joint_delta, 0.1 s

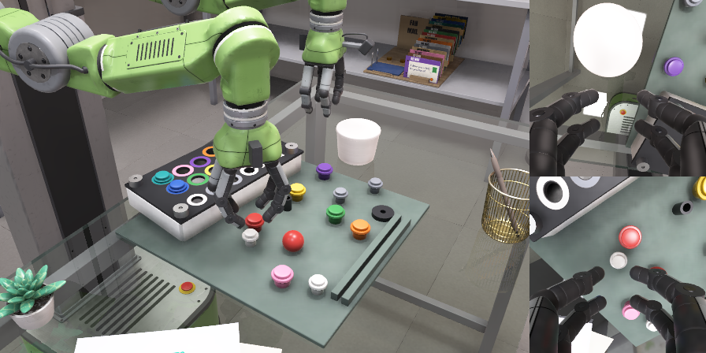R joints -12 -1 71 35 46 -130 9, 549 -104 88, 2 -2 -100, 64 77 -1, 26, tips 19 -21 147, 18 21 146, -18 21 147, -18 -21 147. L joints 4 -20 91 37 128 138 -137, 495 229 118, 0 0 -100, 16 -99 0, 40, tips 19 28 147, 18 -28 147, -18 -28 147, -18 28 147. Torso joints 655. Base. Camera 912 -600 551, -47 69 -55, 84 55 -2

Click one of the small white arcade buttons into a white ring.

R500506490503492511492507t500497500i500503500m500503500r500497500 L500501500499500500500499i500500500m500501500r500500500
